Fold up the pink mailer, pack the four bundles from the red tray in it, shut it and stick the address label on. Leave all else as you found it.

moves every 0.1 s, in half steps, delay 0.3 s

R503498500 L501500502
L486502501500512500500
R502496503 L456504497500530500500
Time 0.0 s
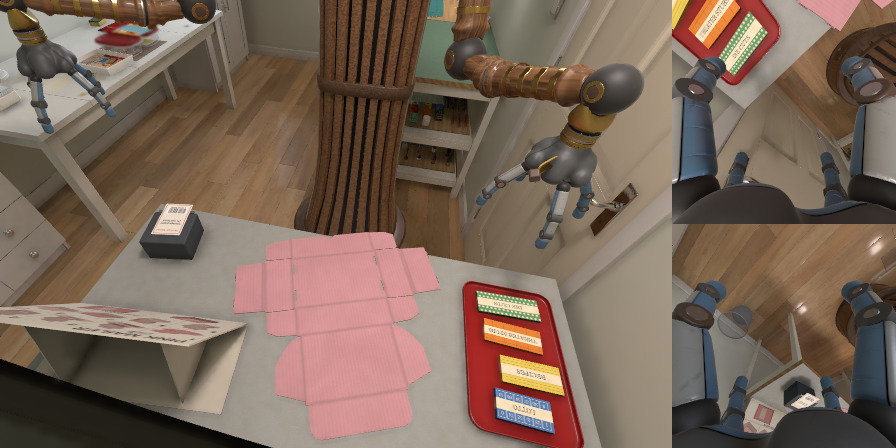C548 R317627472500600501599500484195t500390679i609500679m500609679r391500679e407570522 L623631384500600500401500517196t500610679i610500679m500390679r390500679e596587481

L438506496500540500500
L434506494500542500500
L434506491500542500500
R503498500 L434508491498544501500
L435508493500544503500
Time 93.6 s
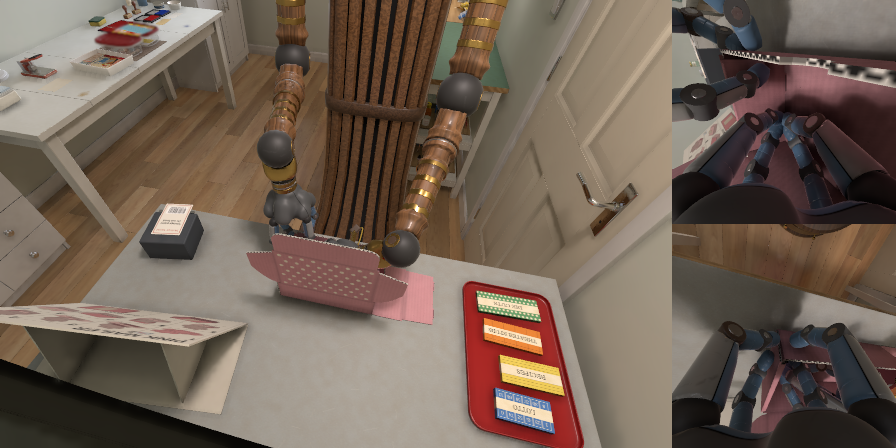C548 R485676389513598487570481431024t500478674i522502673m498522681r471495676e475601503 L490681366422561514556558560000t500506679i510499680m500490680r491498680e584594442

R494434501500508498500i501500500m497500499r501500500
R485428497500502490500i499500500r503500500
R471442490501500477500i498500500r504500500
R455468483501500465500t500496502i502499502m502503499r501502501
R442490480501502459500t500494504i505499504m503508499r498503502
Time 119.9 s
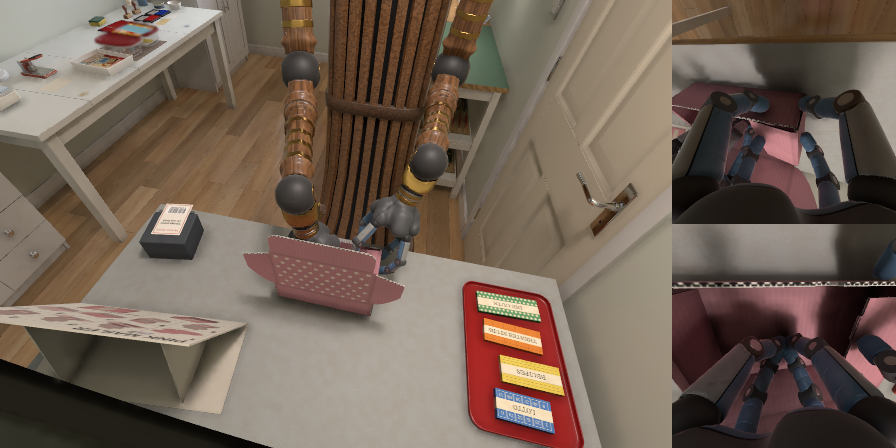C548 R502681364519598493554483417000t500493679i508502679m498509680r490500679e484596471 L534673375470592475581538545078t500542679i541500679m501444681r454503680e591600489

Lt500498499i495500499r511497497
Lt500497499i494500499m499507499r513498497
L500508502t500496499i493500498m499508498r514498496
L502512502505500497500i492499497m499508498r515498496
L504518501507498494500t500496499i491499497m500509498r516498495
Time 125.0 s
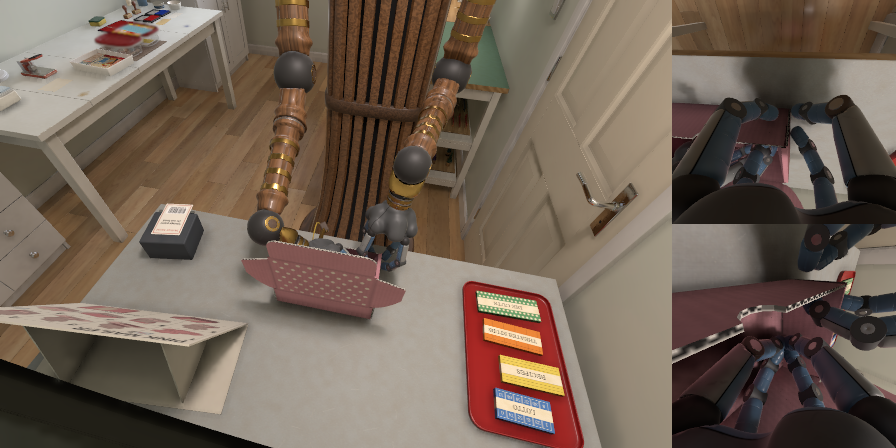C548 R524681356577561482528442423000t500492680i509501680m499509680r490500679e481593462 L538673376483596479582526551045t500532678i531500678m501468678r468501678e591601486

L525456472520506526500
L537472461521506532500
L540484459519506533500
L529492473513504522500
hold
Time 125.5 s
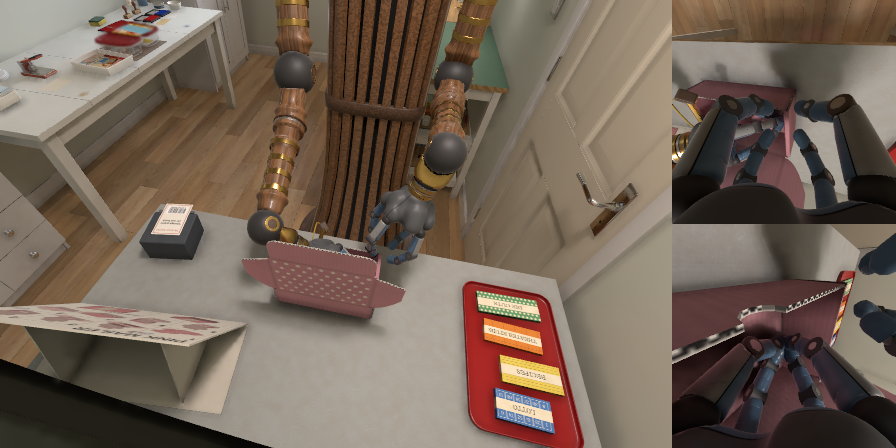C548 R524681356577561483528443423000t500492680i509501680m499509680r490500678e481593462 L542659372464593492578535552048t500534679i534500679m500466679r466500679e592601477

L500500500
hold
L503502495500500502500t500497500i498500500m500503500r503500500
L512514473507502513500t500495500i496500500m500505500r505500500
L520526449513502524500t500495500i496500500r505500500
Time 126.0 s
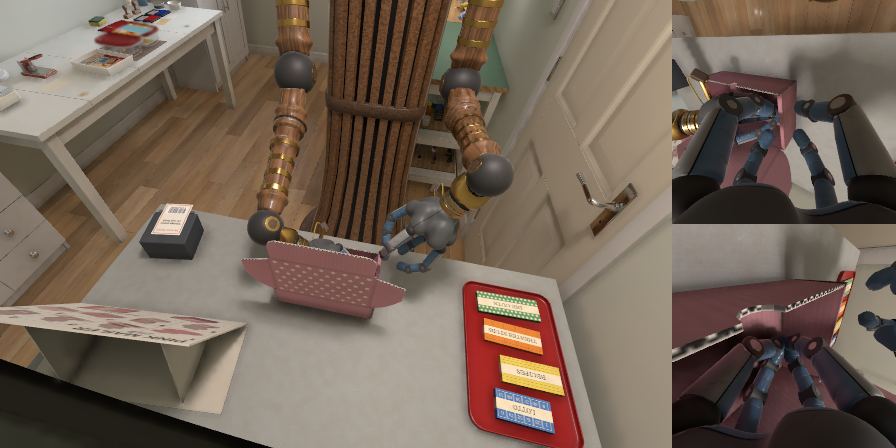C548 R524681356577561483528443423000t500492680i509501680m499509680r490500678e481593462 L546657368452588500574541553048t500534679i534500679m500466679r466500679e594601471

L518534441516502527500t500495500i495500500m500505500r505500500
L513542446514502526500t500495500i495500500m500505500r505500500
L499546459509500521500t500495500i495500500m500505500r505500500
L488546472505498515500t500495500i495500500m500506500r506500500
L479536486504500507500t500495500i495500500m500506500r506500500
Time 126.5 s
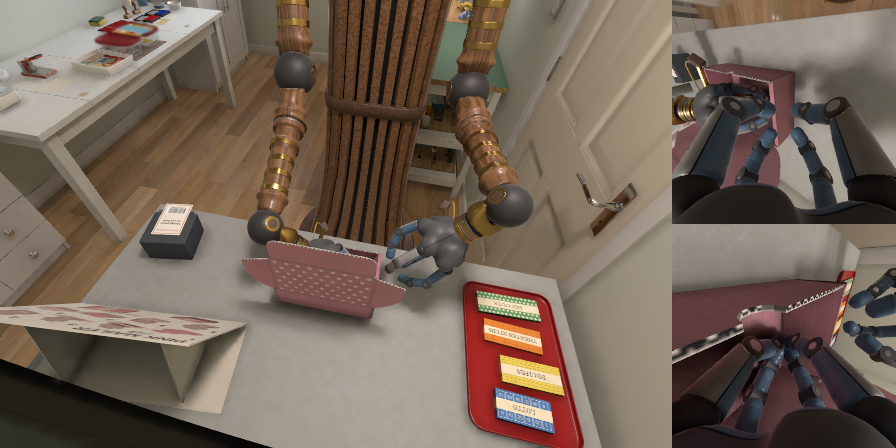C548 R524681356577561483528443423000t500492680i509501680m499509680r490500678e481593462 L549663358438578509568547556036t500527679i529500679m500471679r472500679e597598452

L475524497501500504500t500495500i495500500m500506500r506500500
L472514502t500495500i495500500m500506500r506500500
L475508506t500495500i495500500m500506500r506500500
L487504505t500495500i495500500m500506500r506500500
L495502503t500495500i496499501m501506500r507500500
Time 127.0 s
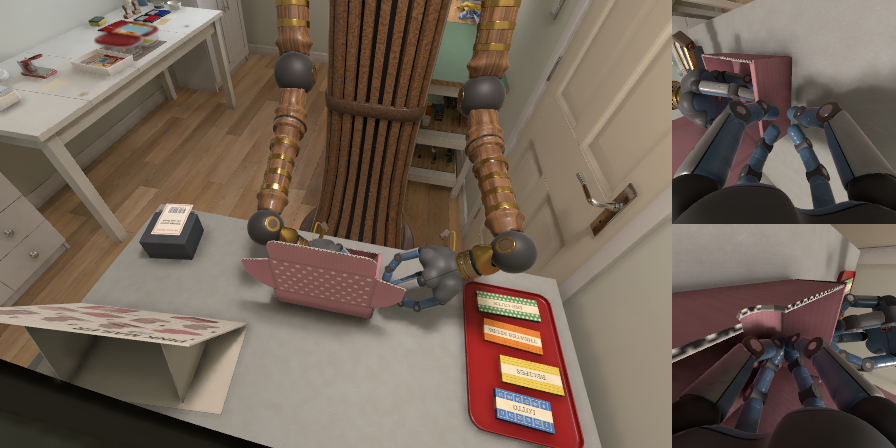C548 R524681356577561483528443423000t500492680i509501680m499509680r490500678e481593462 L544673353430570513563551559020t500519679i522500679m500480679r480500679e598596444

Lt500495500i496499501m501506500r507500499
Lt500495500i496499501m501506500r507500499
R505514505 Lt500494499i495499500m500507499r507500498
R505510505 L495500503t500494499i494499500
R507506503 L492502502t500496498i496499498
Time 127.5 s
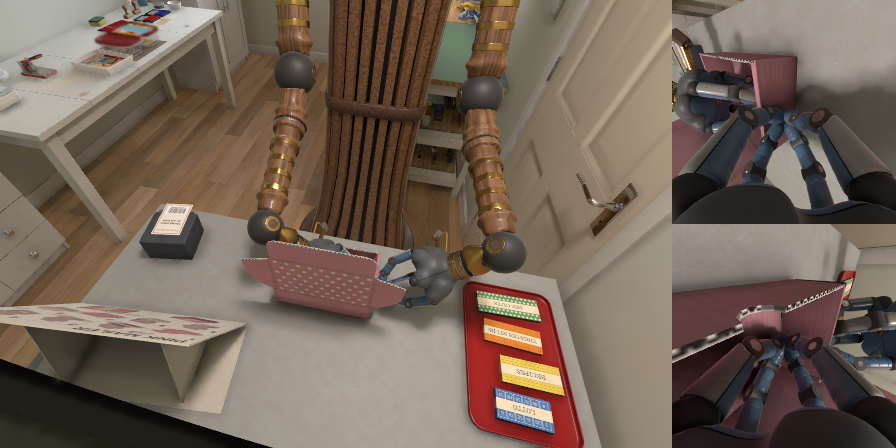C548 R524681356577561483528443423000t500492680i509501680m499509680r490500678e481593462 L541674353430571512563552559005t500512680i513501679m500488680r488500680e597596444

R509504502 L490504502t500488493i486499491m500516491r518500490
R509500502500500500500 L486504503t500477486i472499481m500530480r532499479
R509498504 L487502505t500468478i459499468m500542466r545499465
R511498502 L487502505t500467476i458498465m500543463r546499462
R515498501 L487502505m500543463
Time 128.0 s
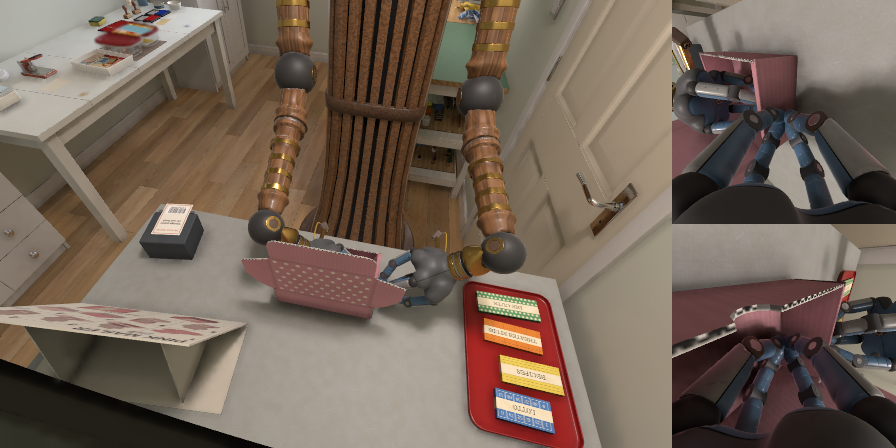C548 R525681356577562483528443423000t500491680i508501680m499509680r490499679e481594463 L541674353430571512562552559000t500511680i511501679m500491680r489501681e597596444

R516496501
R516496501 L489502506
R516494501t500533476 L489504506
R515494501 L491504506
R516494500 L489504506
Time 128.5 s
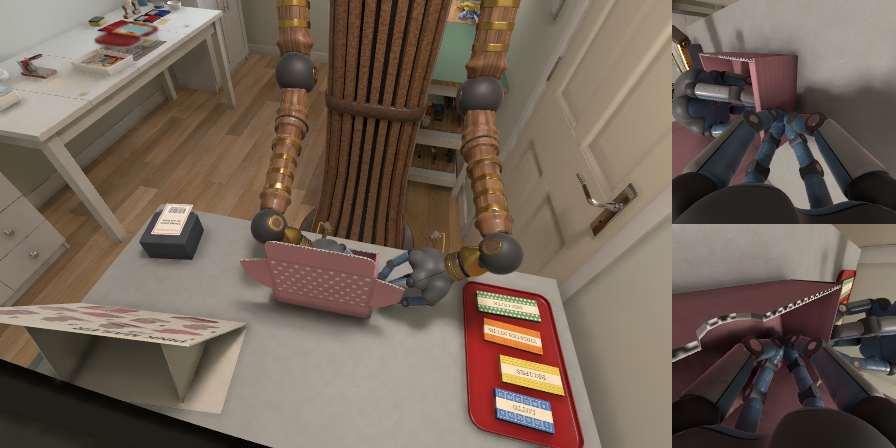C548 R526680356577562482528443423000t500491680i508501679m498509680r490499679e482594463 L540674353430571512563552559000t500509680i510501679m500493680r490501680e597596444

R518494500 L487504507
R522494499m502457463 L485506507
R524494499 L483506508
R526492498 L481506508i459498466
R528492498 L478508511
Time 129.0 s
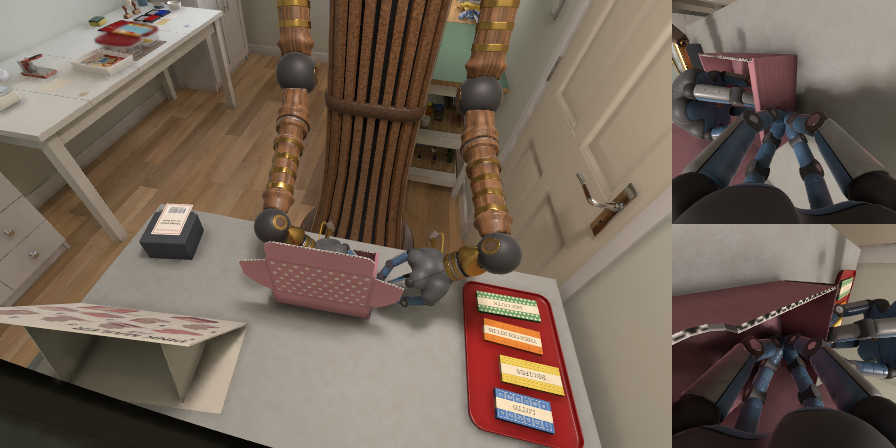C548 R528680355576562482528443423000t500490681i507500679m498508680r490498679e482594463 L539674353430571512562552559000t500510680i509502679m500493679r490501681e597596444

R530492498
R530492498i459501465 L476508511
Rm503458464
hold
L474510512
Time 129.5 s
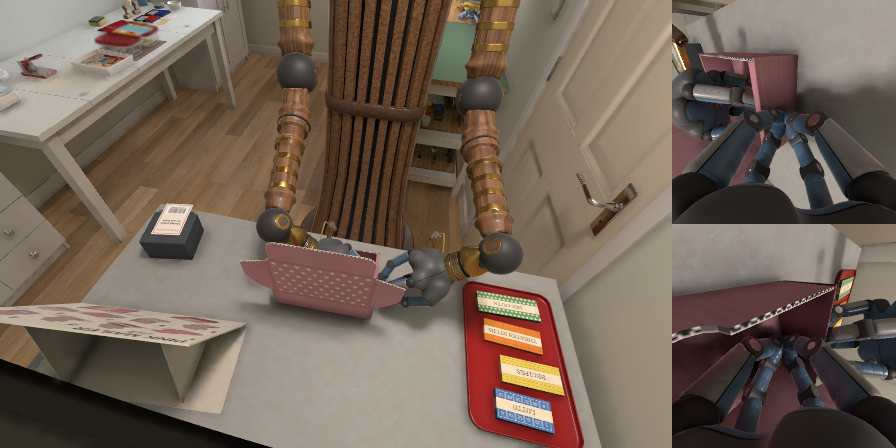C548 R529680355576563482528444422000t500490681i507499678m497507679r489497679e483594463 L540674352430571512562552559000t500510680i509502678m499494679r490502681e597596444

hold
R523494501 L480506511
R517496502 L486502509
R513500501 L492500508
R507504503 L495494505500500498500
R502506502 L497474505500500492500
R500510502 L495454503499500484500
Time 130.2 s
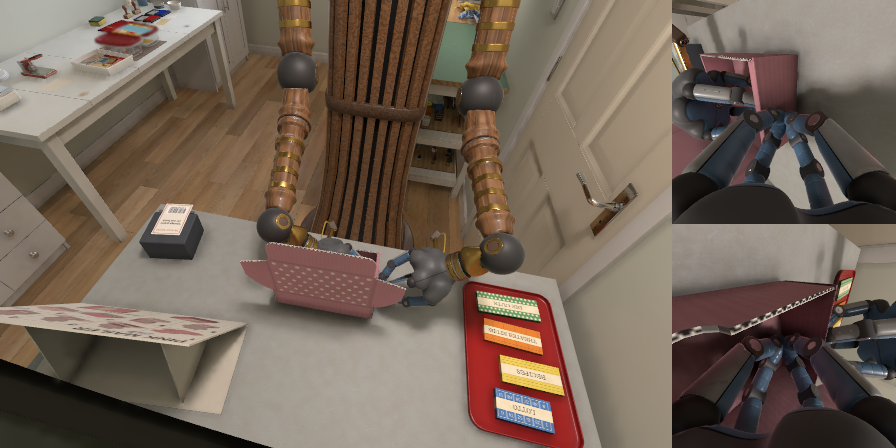C548 R529680355576562482528443423000t500490681i507500679m497508679r489498679e483594463 L540674353430571512562552559000t500510680i509502678m500493679r490502681e597596444

R498512502 L487442507497500476500
R498514502 L476442511496500472500
R498514502 L464462514497500476500
Rm502456463 L460484513498502480500
L471506508
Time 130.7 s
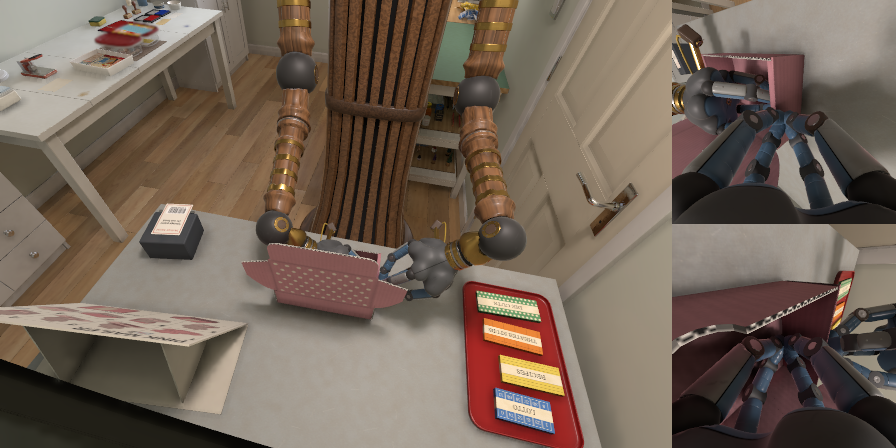C548 R529681355577561483528443423000t500491680i508501679m498509680r490499679e482593461 L540664353441580511569543558000t500509680i510501679m500493679r490501681e595597449

L488518503499500496500
L500520500
L502518502
L500524502
L500528500
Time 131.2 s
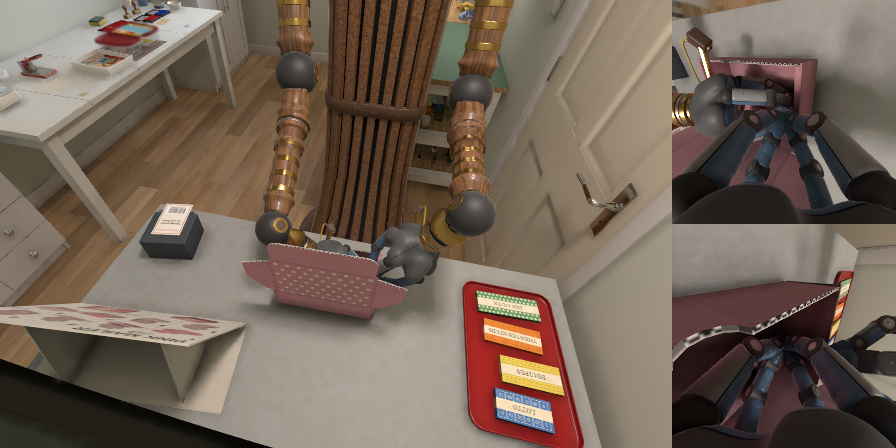C548 R529681355578561483528443423000t500492680i508501679m498509680r490500678e482593461 L533663355451587509574535557000t500509680i510501679m501493680r491501680e593597449

L500528500
hold
hold
R494506501 L500506502t500476482i464500471m499537469r537501469
R488498503 L505486505t500504497i494500490m499504493r506501490
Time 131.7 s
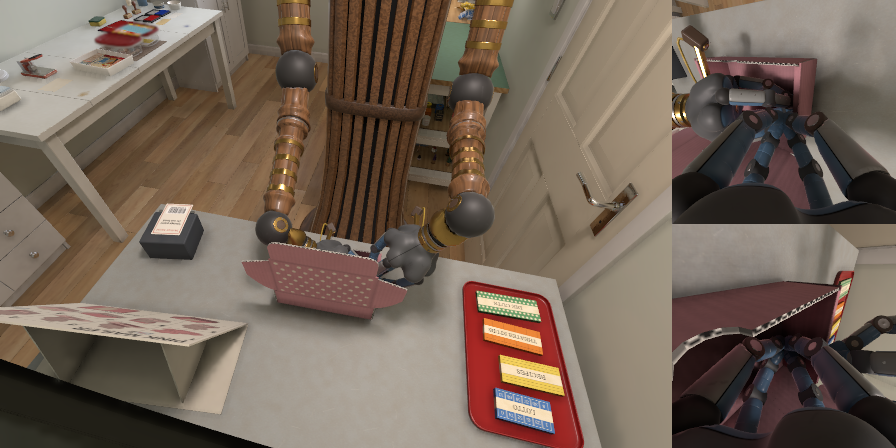C548 R529681355577561482528442423000t500492680i508502679m498509680r490500678e482592460 L533664355451587509574536557000t500508679i510500679m501491680r492499680e593597449

R481488506 L528468504496500491500t500532500i527500501m499469500r467501501
R474476512 L555452507490500482500t500540501i539499502m500456501r452499502
R461456517 L574450511485498477500t500536502i538499503m500464502r461499502
R445442522 L586456510484498473500t500519500i525500501m500475500r478500499
R434434527499500504500 L599470505486500472500t500508499r493500498
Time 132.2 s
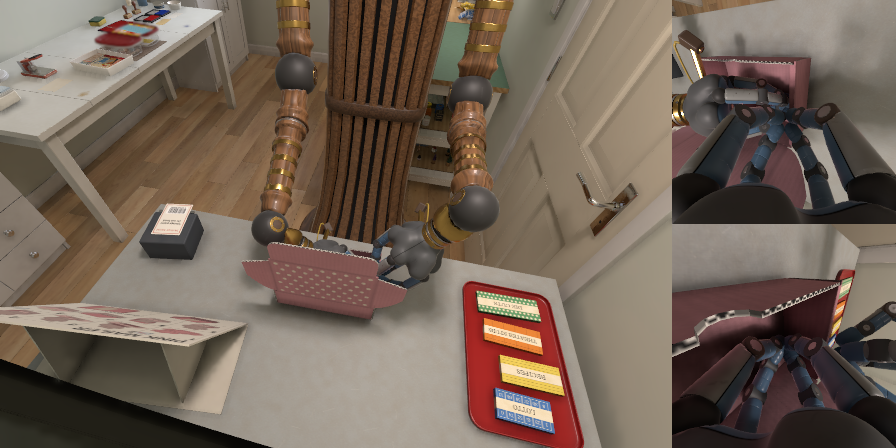C548 R525679355577562483528443423000t500491680i508501679m498509680r490499679e481594464 L539658355457590506576532556046t500536680i529500678m500470679r467500680e594598453

R426432528498500509500 L608482499491502475500i506500500
R421432534496498511500 L615494493497502478500m500498500
R414432539497498515500 L619506490502502481500
R412436546498498517500 L621512490502504483500
R413438550495498515500 L623512492502504483500
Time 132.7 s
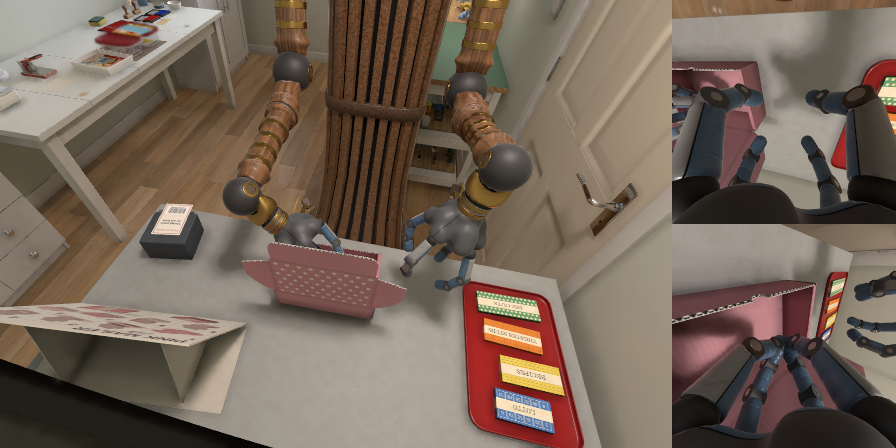C548 R507661363573566481532443424000t500491680i508501679m498509680r490499679e477598477 L567651355478597496582521553090t500555679i554500679m500445679r446500679e595600460

R408450559496498511500 L621512492502504481500
R402464568498498509500 L619514492502502481500
R402472575497498507500 L617514493502502483500
R404474574497498505500 L611510494503502485500
R406476576497498505500 L571504497502502489500
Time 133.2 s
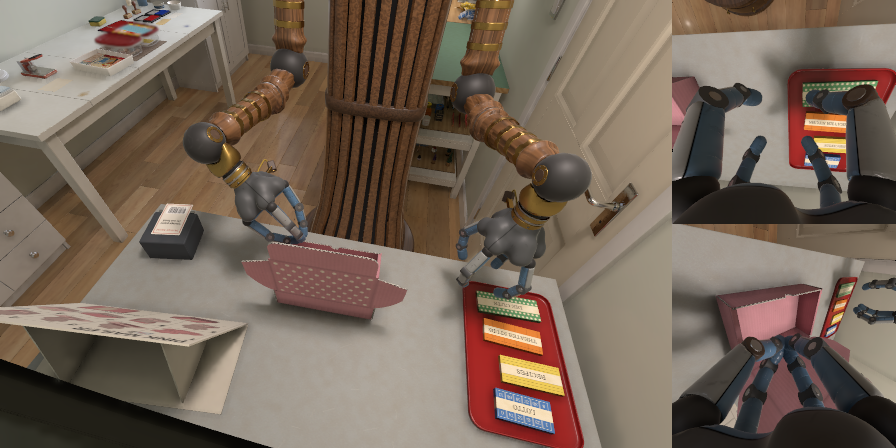C548 R482647377563575479540445426000t500491680i508501679m498509680r490499679e474600490 L600655353493600499586507551090t500555679i555500679m500445679r445500679e599599457

R406478578497500505500
R402480579497500505500 L502498502
R408484575497500505500
R445492547
R481498516 L500500502
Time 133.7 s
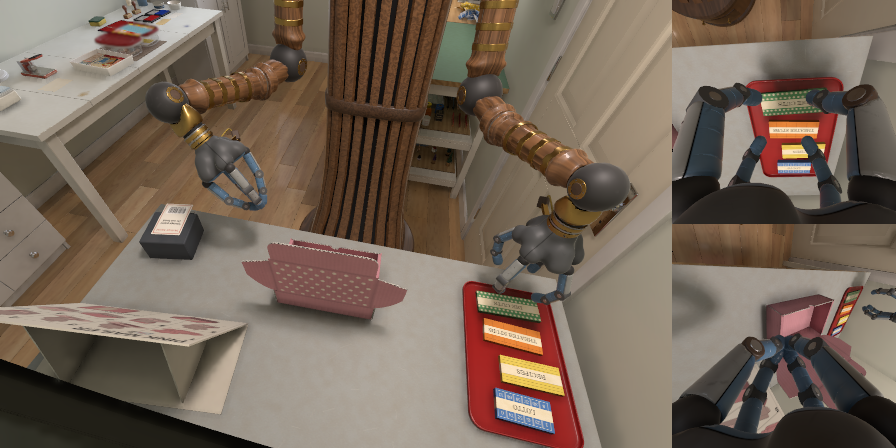C548 R456640398559577475542445428000t500491680i508501679m498509680r490499679e472601500 L616657352499600500587500549090t500555679i555500679m500445679r445500679e601598454

hold
hold
hold
hold
L501498504
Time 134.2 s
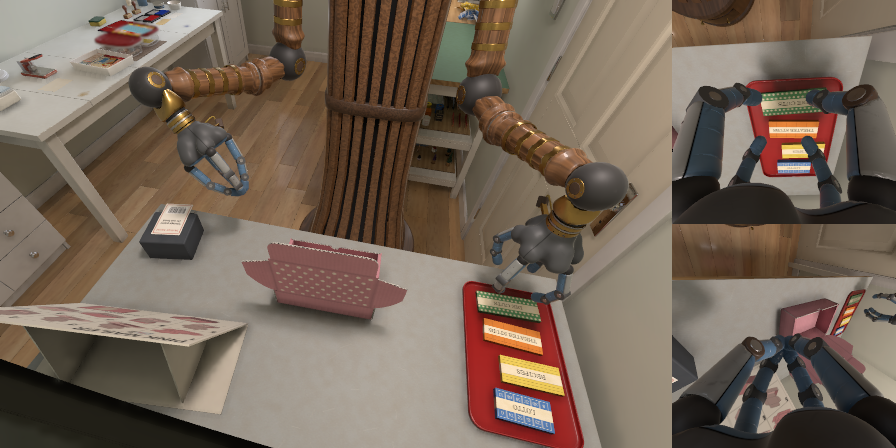C548 R448639403558577475543445429000t500491680i508501679m498509680r490499679e472601501 L616657352500600500587500550090t500555679i555500679m500445679r445500679e601598454

R499500504 L501498504
hold
R501498504
L500498502
hold
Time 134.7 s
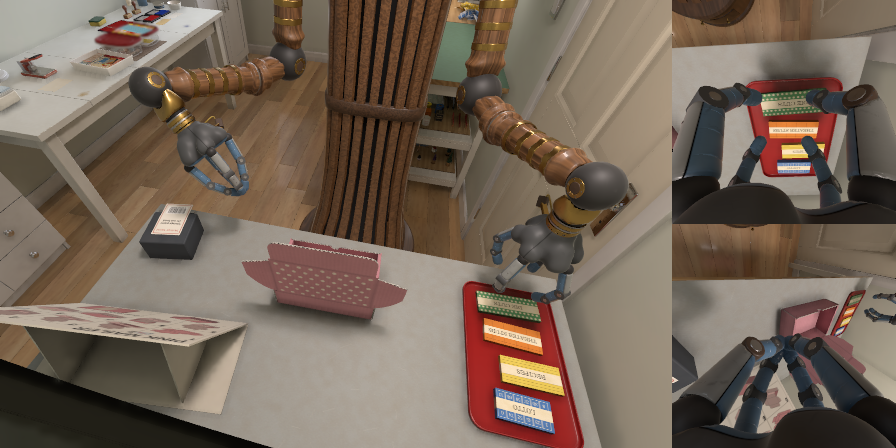C548 R448640403558577475543445429000t500491680i508501679m498509680r490499679e472601501 L616657352500600500587500550090t500555679i555500679m500445679r445500679e601598454

R500500502 B503501500
B512502501
B524504501
B534506501
B539507502
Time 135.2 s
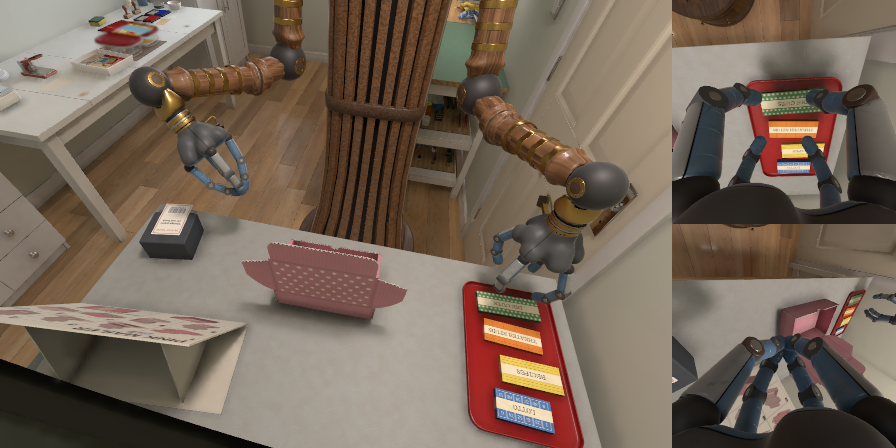C548 R448639402558577475543444429000t500491680i508501679m498509680r490499679e472601499 L616656351500600500587500550090t500555679i555500679m500445679r445500679e601598452

B539507502
B534506502
B524504501
B511502500
hold
